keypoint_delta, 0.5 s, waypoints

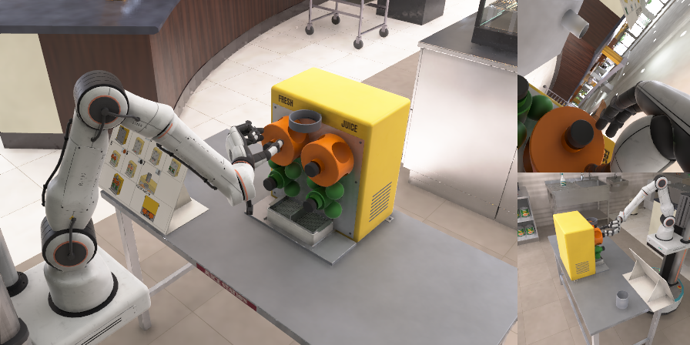R 18 795 1358, 69 1 72, -72 2 69, 56, tips 22 28 177, 34 106 178, 9 104 178, -14 58 93, -30 55 85. Base. Camera 1135, -1 56 83, 100 1 0

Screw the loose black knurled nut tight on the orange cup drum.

R495551507504494497498506503t500500500i500500500m500501500r500500500l500500500 B500500500
